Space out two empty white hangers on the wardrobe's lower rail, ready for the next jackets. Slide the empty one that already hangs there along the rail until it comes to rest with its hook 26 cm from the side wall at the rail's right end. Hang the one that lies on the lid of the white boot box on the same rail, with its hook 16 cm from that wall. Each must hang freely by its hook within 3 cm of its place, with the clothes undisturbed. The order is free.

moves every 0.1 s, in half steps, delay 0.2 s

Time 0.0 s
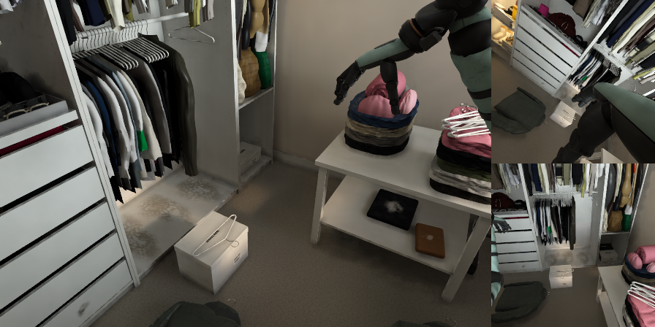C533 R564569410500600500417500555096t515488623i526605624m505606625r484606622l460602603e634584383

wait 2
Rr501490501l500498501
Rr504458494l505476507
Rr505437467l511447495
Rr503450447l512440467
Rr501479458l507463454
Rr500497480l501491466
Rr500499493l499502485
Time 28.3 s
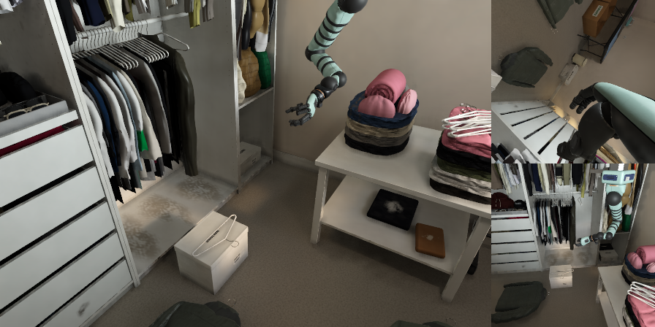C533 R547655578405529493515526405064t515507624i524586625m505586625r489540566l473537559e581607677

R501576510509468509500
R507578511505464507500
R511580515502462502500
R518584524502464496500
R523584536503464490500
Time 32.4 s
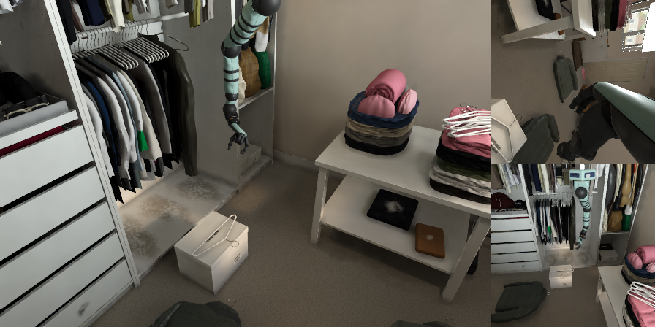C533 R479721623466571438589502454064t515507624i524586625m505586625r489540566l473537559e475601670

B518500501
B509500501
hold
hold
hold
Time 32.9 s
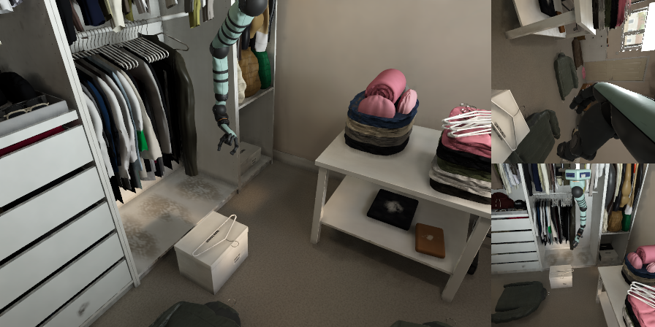C533 R470721622467571437589502455064t515507624i524586625m505586625r489540566l473537559e466601669

hold
hold
R500502500
R500508500e500508500
R500514500e500514500
R500520500e498520502
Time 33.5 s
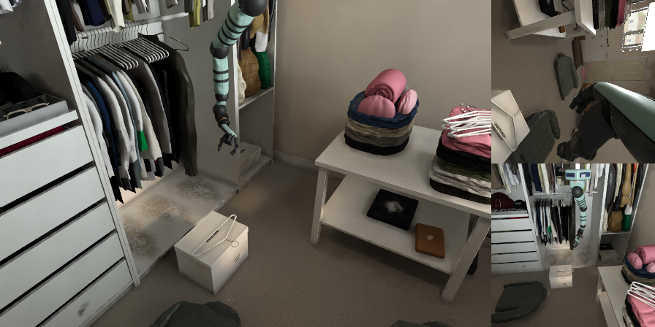C533 R470722622467571438589502455064t515507624i524586625m505586625r489540566l473537559e466601668

R500526500e500526502
R500534500e500534500
R500540500e500540498
R500544500e502546496
R500550500e505550492
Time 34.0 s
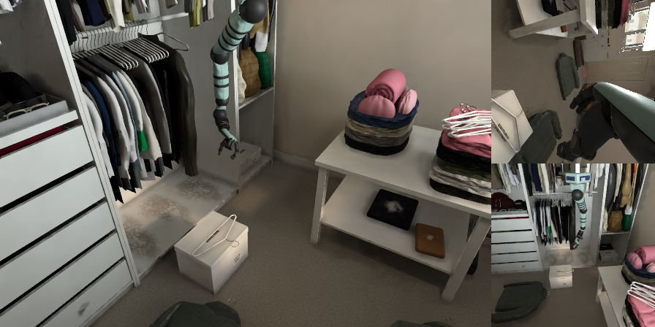C533 R470731622467571437589502455064t515507624i524586625m505586625r489540566l473537559e466610668

R500548500e505548494
R500540500e500540500
R500536502e498536502
R500538500e500538502
R500540498e500540500
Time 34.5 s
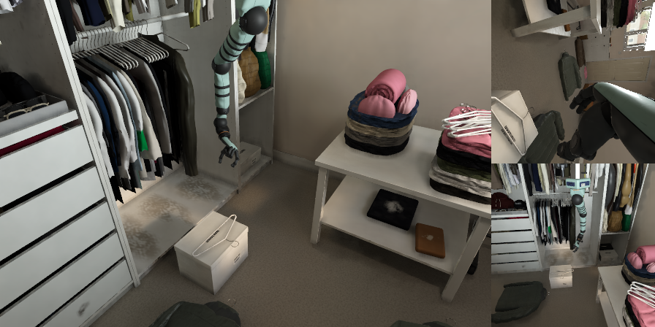C533 R470742622467571437589502455064t515507624i524586625m505586625r489540566l473537559e467622667

R500542500e500542500
R500542500e500542500
R500538500e498538502
R500540500e500540500
R500540502e500540500
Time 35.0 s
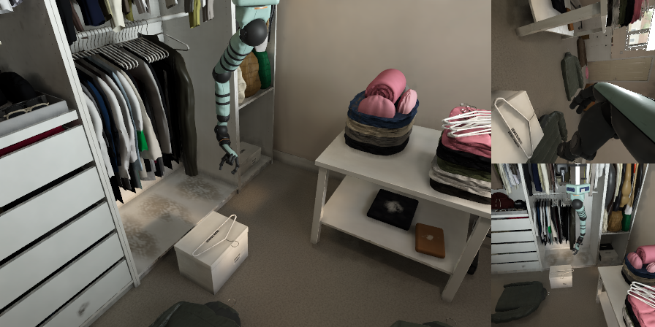C533 R470754622467571437589502455064t515507624i524586625m505586625r489540566l473537559e467634667

R500538500e500538502
R500538500e498538502
R500542500e500542500
R500542500e500542500
R500542500e500542498
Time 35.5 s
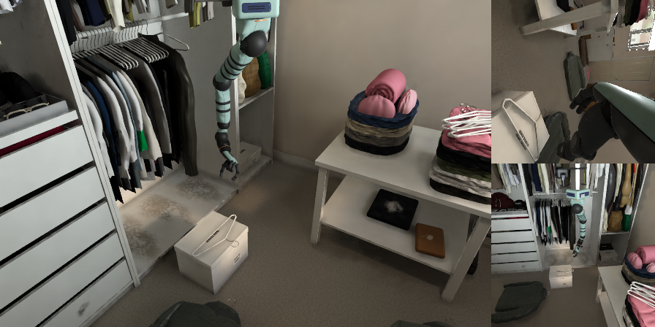C533 R470765622467571438589502455064t515507624i524586625m505586625r489540566l473537559e467645668

R500540500e500540498
R500540500e500540500
R500538500e498538502
R500538500e498538502
R500540500e500540500
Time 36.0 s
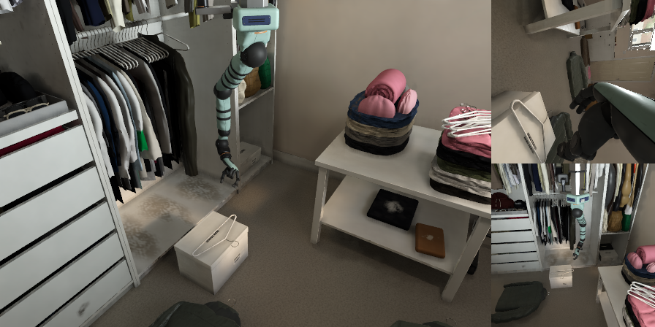C533 R470777622467571437589502455064t515507624i524586625m505586625r489540566l473537559e467656667

R500540500e500540500
R500542500e500542500
R500542500e500542500
R500542500e500542500
R500542500e500542500
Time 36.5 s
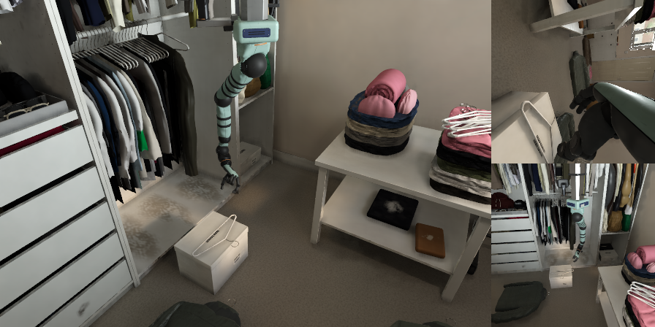C533 R470788622467571437589502455064t515507624i524586625m505586625r489540566l473537559e467668667

R500540500e500540500
R500538500e500538500
R500536500e498536502
R500542500e500542500
R500544500e500544498
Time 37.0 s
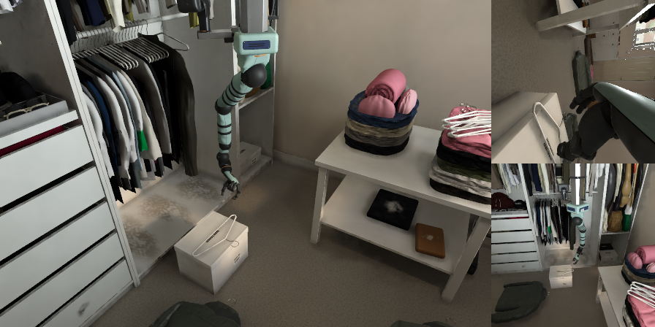C533 R470800622467571437589502455064t515507624i524586625m505586625r489540566l473537559e467678668

R500542498e500542500
R500540500e498540502
R500538500e498538502
R500536500e498536502
R500532500e495532506
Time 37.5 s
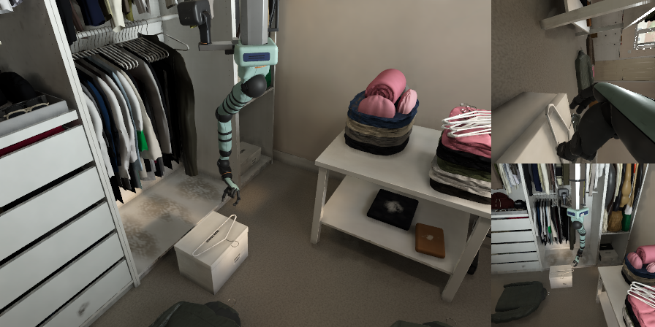C533 R470811622467571437589502455064t515507624i524586625m505586625r489540566l473537559e467690668

R500524500e495524508
R500516502e498516504
R500510502e500510498
R500506500e502506498
hold
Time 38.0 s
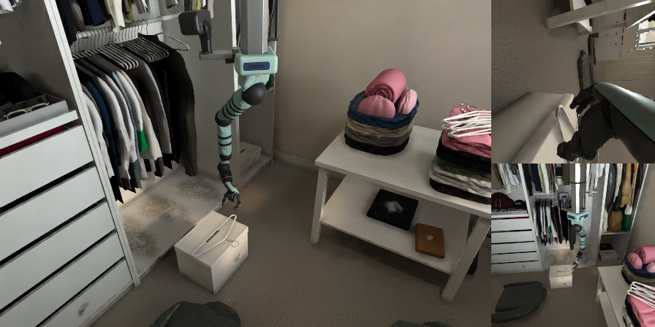C533 R470816622467571437589502455064t515507624i524586625m505586625r489540566l473537559e466696669

hold
R498502498
R493510485
R488518473
R485524463
R483526464
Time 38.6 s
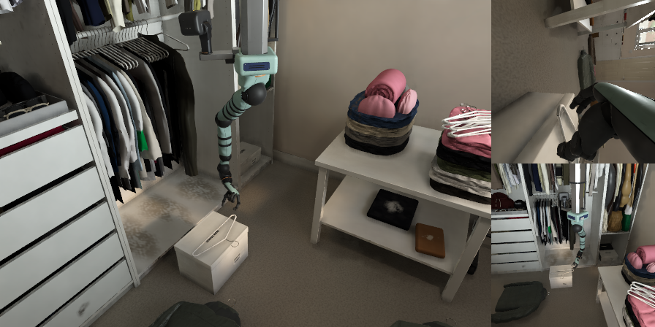C533 R469818620467571437589502455064t515507624i524586625m505586625r489540566l473537559e465698666

R488526475
R495524488500498500500
R500520500
R503516506
R509512513
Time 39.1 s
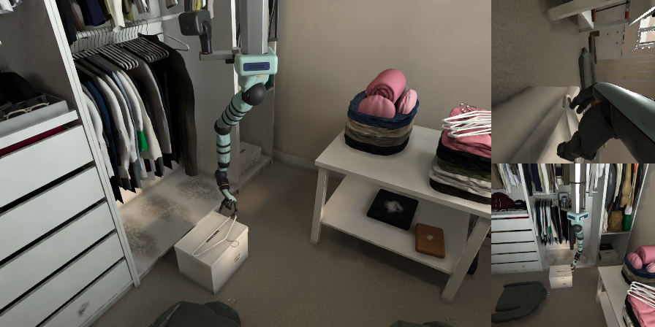C533 R466824614468571437590501456064t515507624i524586625m505586625r489540566l473537559e466706658

R514508519
R518506528
R521504532
R523502532
R523500532
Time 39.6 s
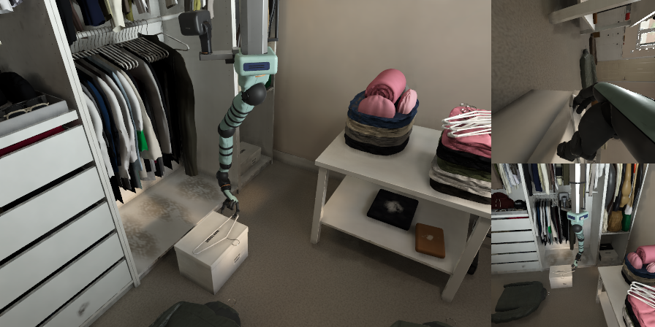C533 R470827620467571437589501455064t515507624i524586625m505586625r489540566l473537559e471707659

R521500532
R521500532
R521500530
R521500530
R521500530
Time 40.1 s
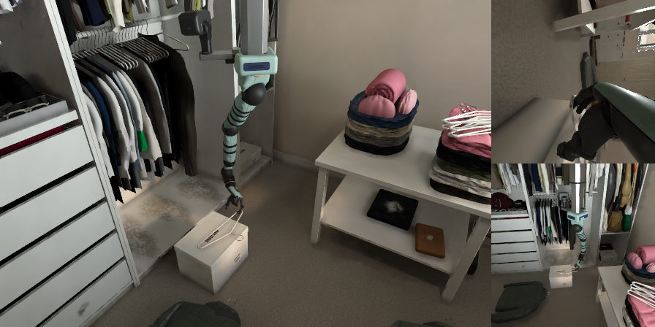C533 R476827628467570437589502455064t515507624i524586625m505586625r489540566l473537559e477707663

R521500530
R520500526
R516496520
R506488505
R499480494t500499500i500502500m500502500
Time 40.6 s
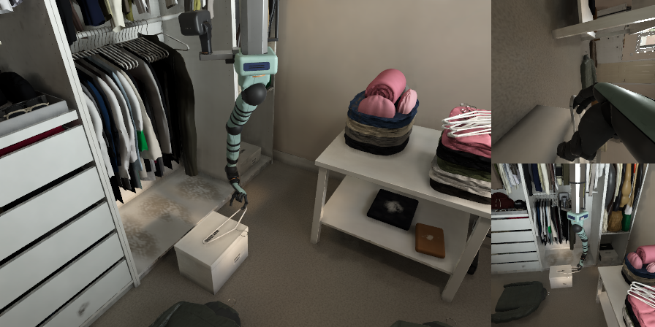C533 R482826636467570437589502455064t515507624i524586625m505586625r489540566l473537559e481707666

R503476488t500495500i500505500m500505500
R513478485t500492500i501508500m500508500
R526488480t500491500i501509500m500509500
R530496477
R528500476
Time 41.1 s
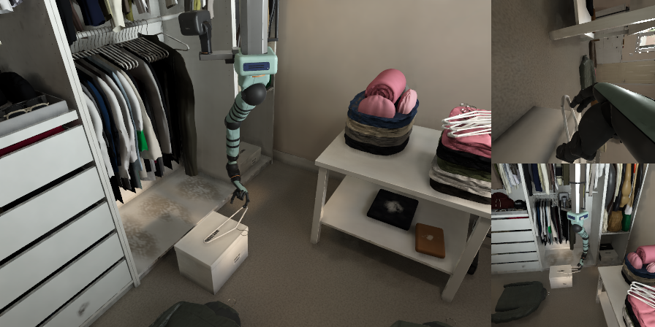C533 R484821633467571437589502455077t515501625i525593625m505592625r489540566l473537559e479700672

R522500484
R513500493
hold
hold
R498500498
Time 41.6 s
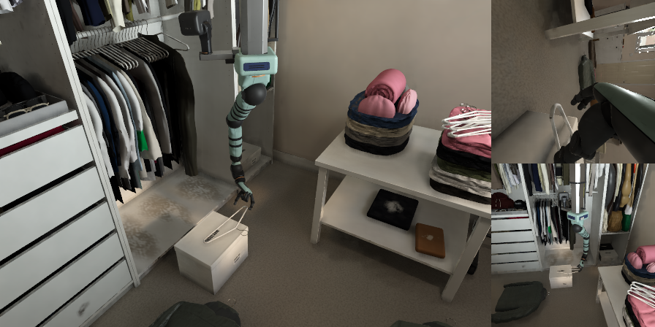C533 R490821629467571437589502455085t514497624i525597625m505597625r489540566l473537559e481700673

R498502498
R497512490500502500500
R496522480498506500500
R495528469496506498500
R493532469496506498500
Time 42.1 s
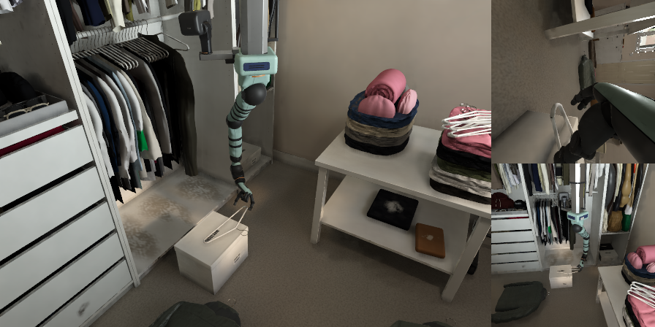C533 R489824627466570437589501454085t514497624i525597625m505597625r489540566l473537559e482703670

R489532469496506500500
R489530469496506500500
R489526471498504500500
R484522472
R482516476500502502500
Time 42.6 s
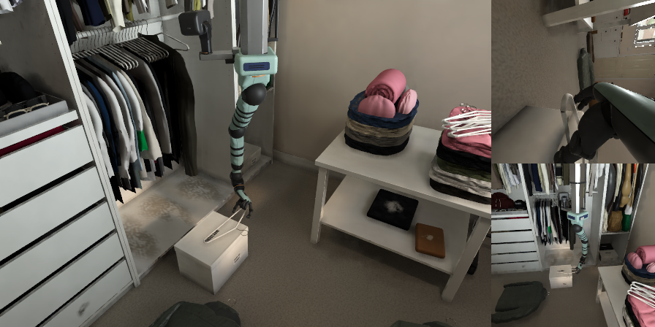C533 R487831619465569436586498450085t514497624i525597625m505597625r489540566l473537559e485713659

R482514478
R486512483
R488508483
R491504491
hold
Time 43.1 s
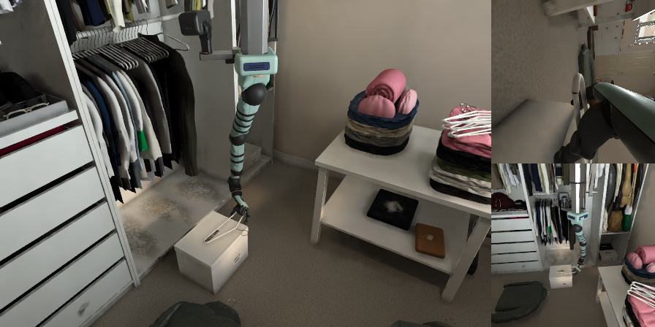C533 R482835612464568436586498449085t514497624i525597625m505597625r489540566l473537559e485718651

hold
Rt501501500i500498500m500498500
Rt501505500i499494500m500494500
hold
Rt500504500i499495500m500495500
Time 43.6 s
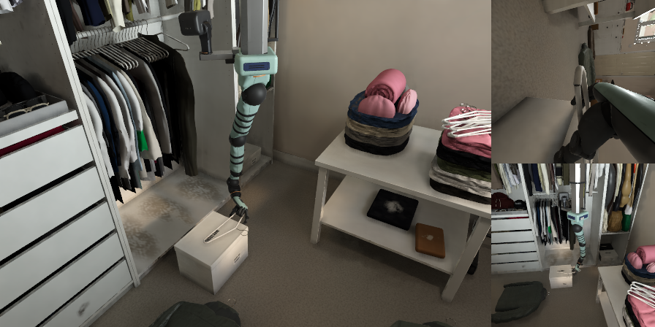C533 R481835612463568437586499449083t515497625i525596625m505596625r489540566l473537559e485718650

Rt500504500i499494500m500495500
Rt500504500m500495500
Rt500504500i499495500m500495500
Rt500504500i499495500m500495500
Rt500504500i499495500m500495500
